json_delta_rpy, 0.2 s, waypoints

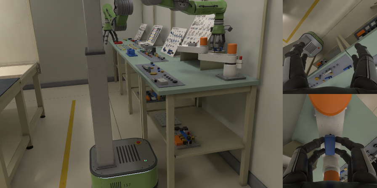R 670 -59 963, 0 0 -100, -81 -58 0, 22, tips 18 -19 146, 18 19 146, -18 19 145, -18 -19 145. L 22 539 992, 0 0 -100, 68 73 0, 126, tips 18 74 147, 18 -74 147, -18 -74 147, -18 74 147. Base. Camera -138 -1568 1196, 18 94 -30, 98 -20 -4

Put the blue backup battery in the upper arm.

{"right": {"position": {"x": -1.4, "y": -0.2, "z": -1.9}, "rotation": {"roll": -0.1, "pitch": 0.1, "yaw": 0.7}, "grip": 0.06, "thumb": {"thumb_x": 0.0, "thumb_y": 15.5, "thumb_z": -6.4}, "index": {"index_x": 0.0, "index_y": -22.5, "index_z": -9.4}, "middle": {"middle_x": 0.0, "middle_y": -22.6, "middle_z": -10.2}, "ring": {"ring_x": 0.0, "ring_y": 22.4, "ring_z": -9.4}}, "left": {"position": {"x": -0.1, "y": 0.0, "z": 0.0}, "rotation": {"roll": 0.0, "pitch": -0.1, "yaw": 0.0}}, "base": {"forward": 0.1, "left": 0.1, "turn_left": 0.0}}
